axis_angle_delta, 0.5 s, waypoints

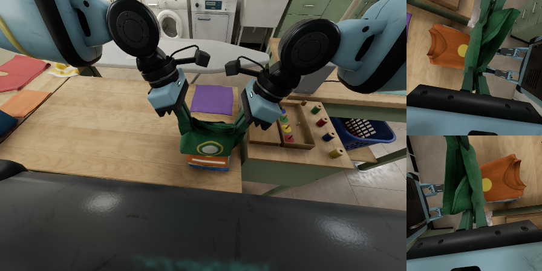R 381 -57 1029, -18 34 -92, 98 0 -19, 8. L 385 67 1042, -17 -34 -92, -98 0 18, 8. Base. Head 6 57. Camera 170 7 1326, 54 5 -84, 10 -100 0

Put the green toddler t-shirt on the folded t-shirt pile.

right position: -2.6 0.0 -1.8; rotation: -0.04 1.00 -0.01 9.3; gripper: 0.6
left position: -2.5 0.1 -1.8; rotation: -0.01 1.00 0.00 9.6; gripper: 0.5
base: 0.0 0.0 0.0
